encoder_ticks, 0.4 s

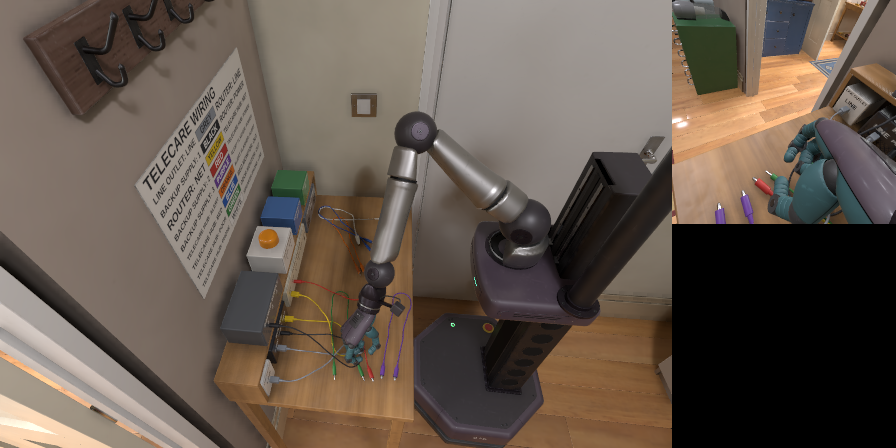R joints 18 57 47 114 34 -3 -62, 431 275 882, -27 28 -92, 76 65 -3, 9, tips 17 30 107, 18 64 108, 7 43 74, -10 40 66, -21 39 60. Torso joints 727. Base. Camera 394 685 1845, 14 -67 -73, -99 -13 -6
2250,2700,2583,3350,2439,2009,1341,9,17,30,107,18,64,108,7,43,74,-10,40,66,-21,39,60,727,0,0,2048

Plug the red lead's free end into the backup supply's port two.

2176,2788,2465,3190,2390,2250,1322,9,18,30,106,18,65,108,7,44,73,-10,40,66,-21,39,60,727,0,0,2048
